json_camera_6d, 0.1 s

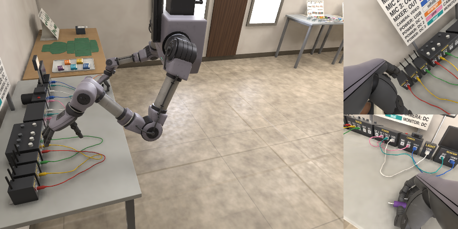R -500 -155 1739, 13 94 30, -92 22 -32, 2, tips 15 33 108, 22 56 109, 5 44 74, -11 40 66, -27 38 59. L -423 90 936, -6 82 57, 97 -8 22, 96, tips 15 12 123, 26 -106 124, 5 -106 125, -16 -106 122, -40 -102 103. Base. Camera 897, 6 -82 -57
{"right": {"position": [-0.500, -0.155, 1.739], "rotation": [0.366, 0.239, -0.900, -0.922, 0.224, -0.315], "gripper": 0.002, "thumb": [0.015, 0.033, 0.108], "index": [0.022, 0.056, 0.109], "middle": [0.005, 0.044, 0.074], "ring": [-0.011, 0.040, 0.066], "little": [-0.027, 0.038, 0.059]}, "left": {"position": [-0.423, 0.090, 0.936], "rotation": [-0.230, -0.569, 0.790, 0.971, -0.082, 0.224], "gripper": 0.096, "thumb": [0.015, 0.012, 0.123], "index": [0.026, -0.106, 0.124], "middle": [0.005, -0.106, 0.125], "ring": [-0.016, -0.106, 0.122], "little": [-0.040, -0.102, 0.103]}, "base": [0.000, 0.000, 0.000]}

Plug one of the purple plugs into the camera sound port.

{"right": {"position": [-0.500, -0.154, 1.739], "rotation": [0.366, 0.238, -0.900, -0.922, 0.225, -0.315], "gripper": 0.000, "thumb": [0.016, 0.038, 0.106], "index": [0.022, 0.053, 0.108], "middle": [0.005, 0.044, 0.071], "ring": [-0.011, 0.040, 0.063], "little": [-0.027, 0.038, 0.056]}, "left": {"position": [-0.423, 0.090, 0.936], "rotation": [-0.231, -0.569, 0.790, 0.971, -0.082, 0.224], "gripper": 0.096, "thumb": [0.015, 0.012, 0.123], "index": [0.026, -0.105, 0.124], "middle": [0.005, -0.106, 0.125], "ring": [-0.016, -0.106, 0.122], "little": [-0.040, -0.102, 0.103]}, "base": [0.000, 0.000, 0.000]}
